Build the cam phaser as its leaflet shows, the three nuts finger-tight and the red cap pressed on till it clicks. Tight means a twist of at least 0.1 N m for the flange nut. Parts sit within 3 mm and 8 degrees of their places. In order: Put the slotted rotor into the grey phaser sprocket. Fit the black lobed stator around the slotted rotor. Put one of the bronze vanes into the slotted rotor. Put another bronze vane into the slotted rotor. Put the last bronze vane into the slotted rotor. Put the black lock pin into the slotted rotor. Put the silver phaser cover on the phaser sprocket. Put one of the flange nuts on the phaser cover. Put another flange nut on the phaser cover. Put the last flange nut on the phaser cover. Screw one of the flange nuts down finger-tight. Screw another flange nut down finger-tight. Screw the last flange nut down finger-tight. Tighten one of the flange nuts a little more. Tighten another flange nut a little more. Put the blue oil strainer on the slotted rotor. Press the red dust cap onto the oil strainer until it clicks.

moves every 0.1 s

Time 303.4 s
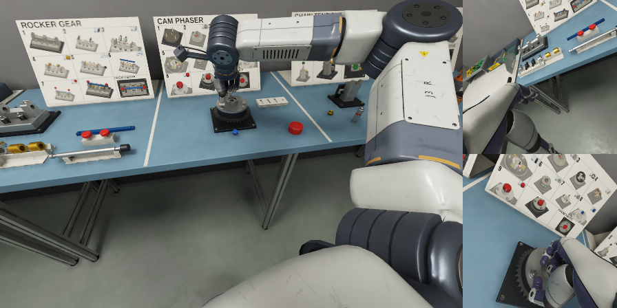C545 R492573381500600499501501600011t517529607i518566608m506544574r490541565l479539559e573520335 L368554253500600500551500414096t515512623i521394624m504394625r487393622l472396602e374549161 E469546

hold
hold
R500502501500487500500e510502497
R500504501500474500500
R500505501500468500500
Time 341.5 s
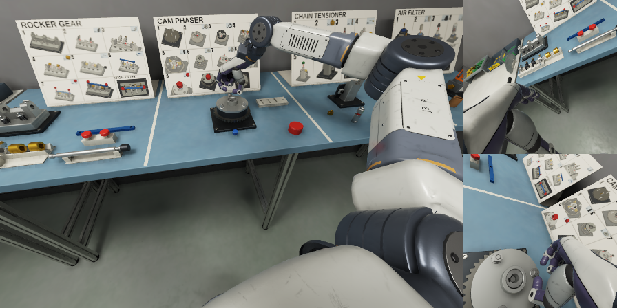C545 R498575399500600500414500551012t517528606i517566608m506543574r490541566l479539559e581532335 L368554253500600500551500414096t515512623i521394624m504394625r487393622l472396602e374549161 E469546

R499492500
R500497500
hold
hold
R500501500500488500500
R499502500500476500500e490506506
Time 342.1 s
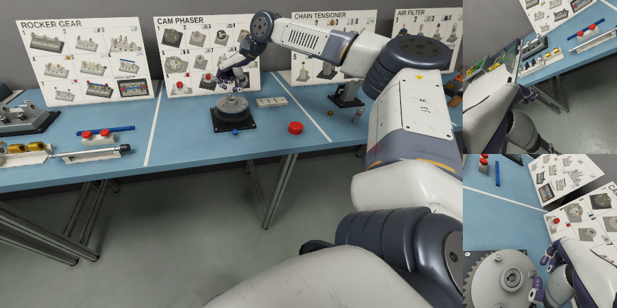C545 R498573399500600500409500541012t517528606i517566608m506543574r490540566l479539559e580532336 L368554253500600500551500414096t515512623i521394624m504394625r487393622l472396602e374549161 E469546

R499505501500470500500
R499504500500469500500
R499505499500469500500
R499504500500469500500
R499504500500469500500e468504511
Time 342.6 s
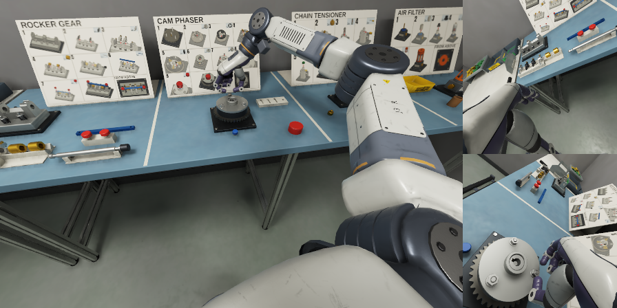C545 R497575399500600500401500487012t517528606i517566608m506543574r490540566l479539559e570537341 L368554253500600500551500414096t515512623i521394624m504394625r487393622l472396602e374549161 E469546

R499504500500469500500e464502510
R499504500500469499500e458502509
R499505500500471499500
R499506500500478500500
R500508500500487500500
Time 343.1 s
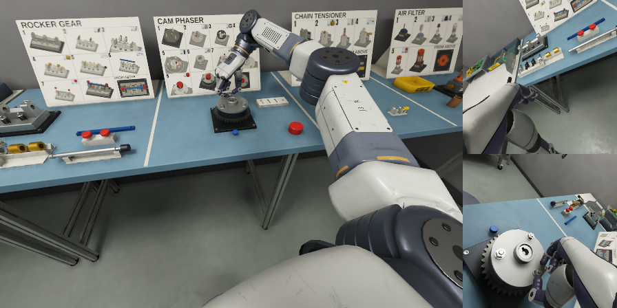C545 R497578399500600500418500443012t517528606i517566608m506543574r490540566l479539559e551539345 L368554253500600500551500414096t515512623i521394624m504394625r487393622l472396602e374549161 E469546

R501505500500494500500
hold
hold
hold
Rt500505500i500495500
hold
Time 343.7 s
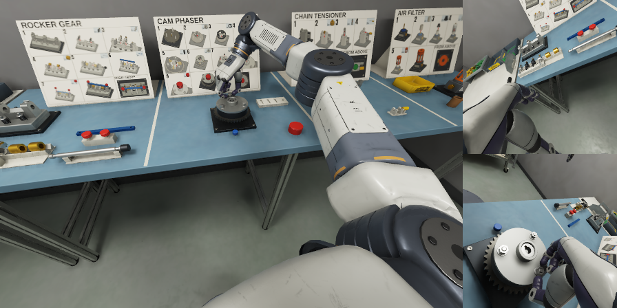C545 R497579399500600500420500440010t517529606i517565608m506543574r490540566l479539559e548540345 L368554253500600500551500414096t515512623i521394624m504394625r487393622l472396602e374549161 E469546

Ri501495500
Ri501495500
Rt500501500i501495500
Rt500498500i500499500
Rt500501498i500497497m500500499r500500499
Ri500497497m500500498r500500498l500500499
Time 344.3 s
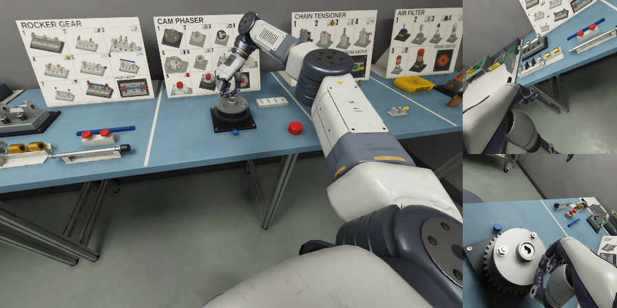C545 R497579399500600500420500440003t517533605i518559607m506543573r490540565l479539559e548540345 L368554253500600500551500414096t515512623i521394624m504394625r487393622l472396602e374549161 E469546

Rt501505498i501494497m500500497l500500498
R501500500500502500500i501493498r500501498l500500497
R501500501500505500500t500505499m500500498r500501498
R501500501500508500500t500506498i501493497m500500498
R501500501500513500500t501507497i502491496r500500498
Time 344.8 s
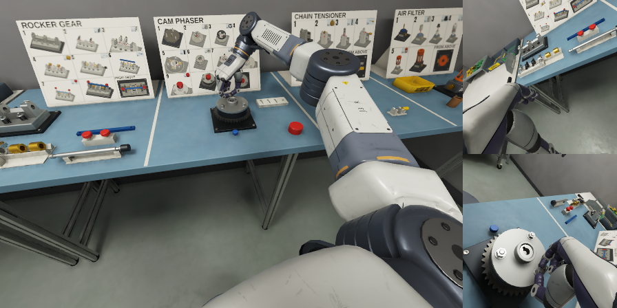C545 R497579399500600500415500447002t517534606i518558608m506543570r490541562l478539556e551540345 L368554253500600500551500414096t515512623i521394624m504394625r487393622l472396602e374549161 E469546

R501501501500520500500l501501499
R502501501500525500500t502508497i502490495m500500499e537496493
R502501501500527500500t502509496i501489494
R502501501500527500500
R502501501500527500500t503510495i502488493m500501499r499501499l500500499
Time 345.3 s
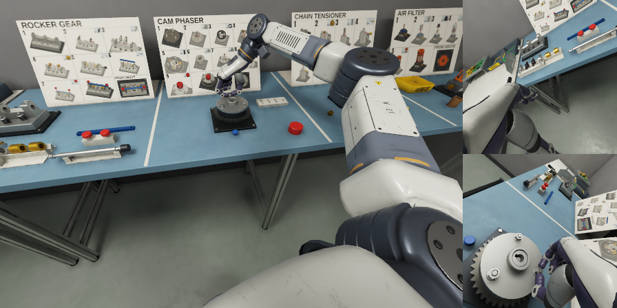C545 R497579399501600500401501488002t516534606i518558608m506543569r490541561l479540555e567538342 L368554253500600500551500414096t515512623i521394624m504394625r487393622l472396602e374549161 E469546

R502501500500523500500
R501501499500516500500t504511494i503487492m500500499r500501498
R501501499500509501500
R501501499500504500500t505512494i503487492m500500499l500500499
hold
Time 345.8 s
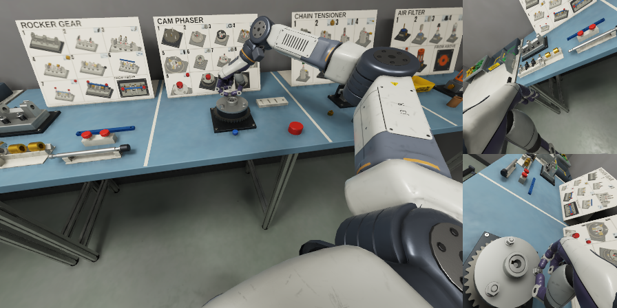C545 R497579400501600500400501509001t515535606i518558608m506544567r490542559l478540554e574537339 L368554253500600500551500414096t515512623i521394624m504394625r487393622l472396602e374549161 E469546

Rt505513493i503486491m500500499
hold
Rt503507497i502492496
Rt499500500i500499500
Rt499498500i499502500
Rt500495502i499504500
Rt501492501i499508499m500500502r500500502l500500502
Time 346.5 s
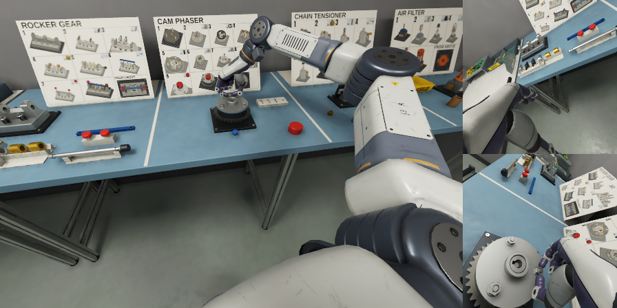C545 R498579399501600500400501509006t515531607i518561608m506544566r490542559l478540554e574537339 L368554253500600500551500414096t515512623i521394624m504394625r487393622l472396602e374549161 E469546

Rt502493501i499508499m500500505l501499503
Rt502498499i500504499m500500506l501498503
Ri500501500m500500505r500500502l501499503
R500499500i500499500m500500503l500500502
R500498500m500500502r499500502l500500502
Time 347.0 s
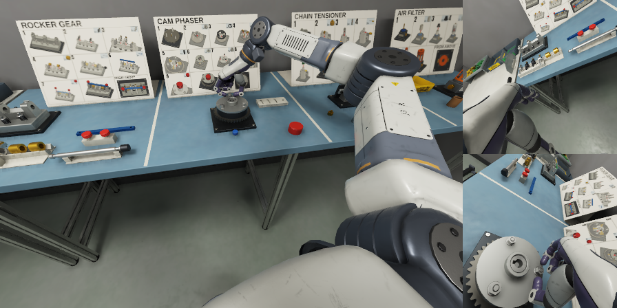C545 R498579399501600500400501509012t517528606i517566607m506544573r490542563l479539558e574537339 L368554253500600500551500414096t515512623i521394624m504394625r487393622l472396602e374549161 E469546

R500496500r499500502e500496499
R500492500l500500501e499493499
R500489500l500500501
R500487500r500499501
R500489500
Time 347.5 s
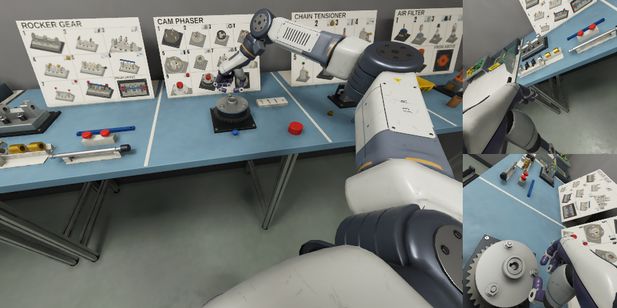C545 R498574399501600500400501509012t517528606i517566607m506543574r490541565l478539560e574535339 L368554253500600500551500414096t515512623i521394624m504394625r487393622l472396602e374549161 E469546

hold
Rr500499501
hold
hold
R500490497500503500500t500498500i500502500
R501481492500508500500
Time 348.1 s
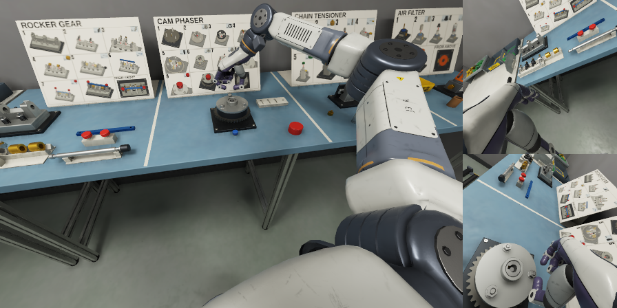C545 R498571398501600500401501512013t517527606i517567607m506544574r490540566l478539560e574534338 L368554253500600500551500414096t515512623i521394624m504394625r487393622l472396602e374549161 E469546

R503480483501519500500
R504488475500530500500e533487481
R504494470500536500500
R504497469500538501500
R504499468500538501500
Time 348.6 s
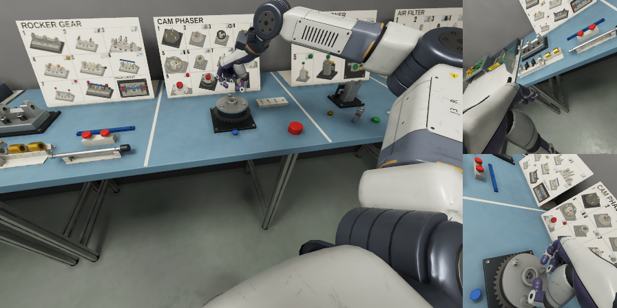C545 R500566385500600500423500564015t517526606i517568607m506544574r490540566l478539560e588528330 L368554253500600500551500414096t515512623i521394624m504394625r487393622l472396602e374549161 E469546

R504500468500538500500
R504500468500537500500e503486492
R503501468499538500500e496482495
R503504469499538500500e489481499
R503509473499537500500e483482503
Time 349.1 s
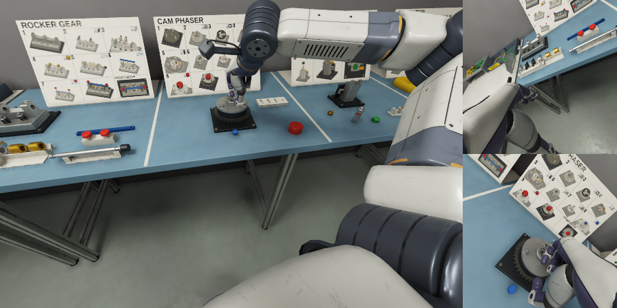C545 R502567368499600500479500598015t517526606i517568607m506544574r490540566l478539560e590522326 L368554253500600500551500414096t515512623i521394624m504394625r487393622l472396602e374549161 E469546

R503515479499538499500e476482507
R502520485499538499500e469483510
R501522491499538499500e464486512
R500522496499538499500e462489513
R500519499499538499500e462493512
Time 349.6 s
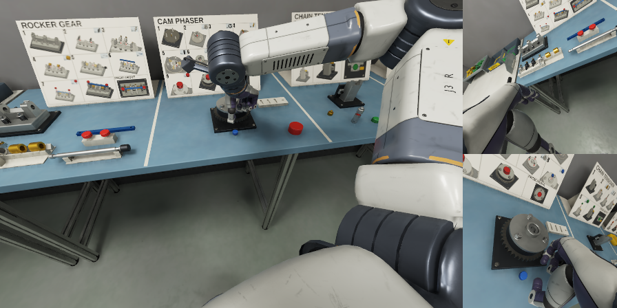C545 R503578363499600500545501589015t517526606i517568607m506544574r490540566l478539560e575514331 L368554253500600500551500414096t515512623i521394624m504394625r487393622l472396602e374549161 E469546

R499517500500536500500e464497511
R499514500500530500500e472500509
R500511500500521500500e480501506
R501507500500511500500
hold
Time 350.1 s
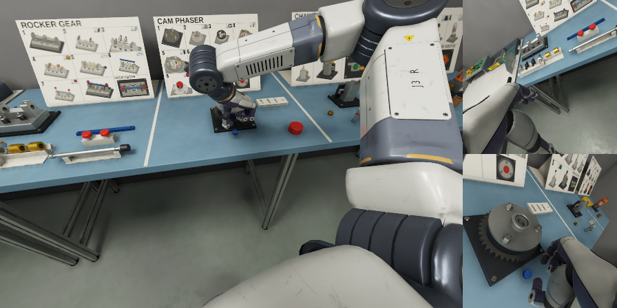C545 R503583363499600500577500564015t517526606i517568607m506544574r490540566l478539560e563514335 L368554253500600500551500414096t515512623i521394624m504394625r487393622l472396602e374549161 E469546

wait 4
R499500500
hold
hold
hold
R500509502
